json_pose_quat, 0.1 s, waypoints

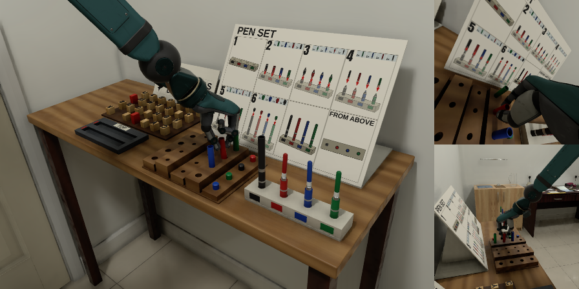R 647 -66 867, 0 0 -100, 99 -14 0, 1, tips 16 35 124, 16 58 125, 7 45 63. Camera 322 -692 1257, 39 78 -48, 88 -48 -7
{"arm": {"position": [0.647, -0.066, 0.867], "rotation": [0.002, 0.754, 0.657, 0.002], "gripper": 0.001, "thumb": [0.016, 0.035, 0.124], "index": [0.016, 0.058, 0.125], "middle": [0.007, 0.045, 0.063]}}

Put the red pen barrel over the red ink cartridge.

{"arm": {"position": [0.646, -0.065, 0.869], "rotation": [0.004, 0.754, 0.657, 0.002], "gripper": 0.000, "thumb": [0.017, 0.045, 0.120], "index": [0.018, 0.045, 0.121], "middle": [0.007, 0.045, 0.062]}}
